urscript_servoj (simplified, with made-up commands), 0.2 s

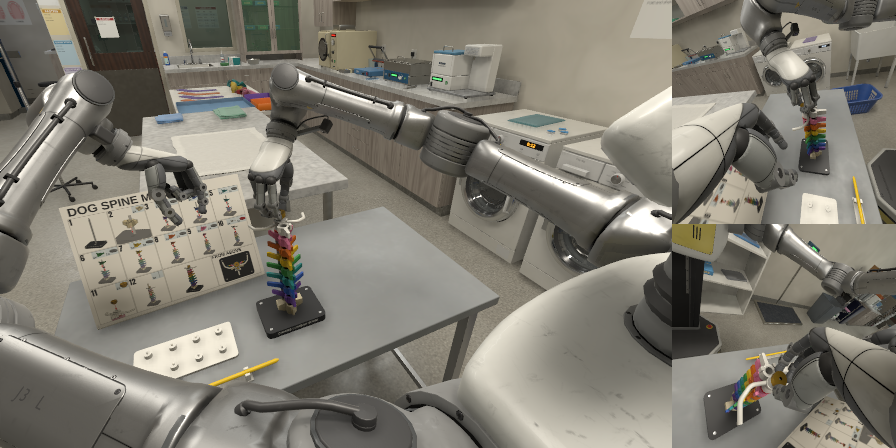R joints 99 16 -58 53 122 -94 -68, 642 125 1051, 1 0 -100, -66 75 -1, 14, tips 16 36 133, 27 69 135, 5 63 133, -11 45 62. L joints 72 66 -38 83 119 -89 -14, 648 297 1085, -30 -17 -94, -50 87 0, 21, tips 14 -24 134, 17 -76 136, 7 -47 80, -11 -43 71. Torso joints 630. Base. Camera 20 287 1394, 77 -37 -51, -43 -90 0
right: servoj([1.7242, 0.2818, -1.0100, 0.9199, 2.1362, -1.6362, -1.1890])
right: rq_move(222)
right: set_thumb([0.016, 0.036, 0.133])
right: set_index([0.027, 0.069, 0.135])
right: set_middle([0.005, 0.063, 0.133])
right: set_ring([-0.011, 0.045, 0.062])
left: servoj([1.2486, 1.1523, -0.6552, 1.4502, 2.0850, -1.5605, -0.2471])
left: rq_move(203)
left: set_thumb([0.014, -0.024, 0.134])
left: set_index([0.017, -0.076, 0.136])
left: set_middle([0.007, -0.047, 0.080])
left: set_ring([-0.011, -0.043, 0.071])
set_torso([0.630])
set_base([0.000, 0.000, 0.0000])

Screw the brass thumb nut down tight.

right: servoj([1.7012, 0.4695, -1.1293, 1.2932, 2.0749, -1.2525, -0.6686])
right: rq_move(255)
right: set_thumb([0.019, 0.069, 0.117])
right: set_index([0.023, 0.048, 0.127])
right: set_middle([0.006, 0.052, 0.128])
right: set_ring([-0.011, 0.046, 0.060])
left: servoj([1.2463, 1.1545, -0.6541, 1.4528, 2.0860, -1.5593, -0.2482])
left: set_ring([-0.011, -0.043, 0.070])
set_base([0.000, 0.000, 0.0004])
